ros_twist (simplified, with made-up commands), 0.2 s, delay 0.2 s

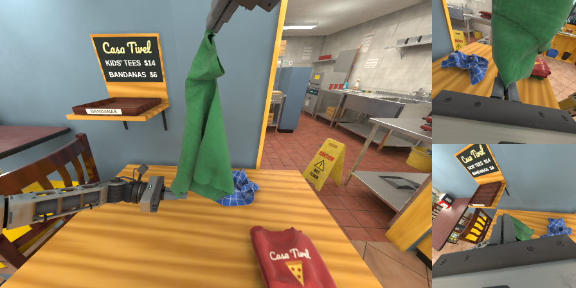R 460 40 631, 71 54 -45, 49 -84 -24, 2. L 479 149 179, 20 -96 -19, -98 -19 -5, 4. Base. Head 5 27. Camera 131 8 553, 89 8 -45, 9 -100 0

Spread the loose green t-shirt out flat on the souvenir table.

right_twist: {linear: {x: -0.016, y: -0.032, z: -0.017}, angular: {x: 0.01, y: 0.12, z: 0.00}}
right_gripper: {position: 0.004}
left_twist: {linear: {x: -0.023, y: 0.087, z: 0.039}, angular: {x: 0.19, y: -0.06, z: 0.08}}
left_gripper: {position: 0.006}
cmd_vel: {linear: {x: 0.000, y: 0.000}, angular: {z: 0.00}}
head: {pan: 0.00, tilt: 0.00}
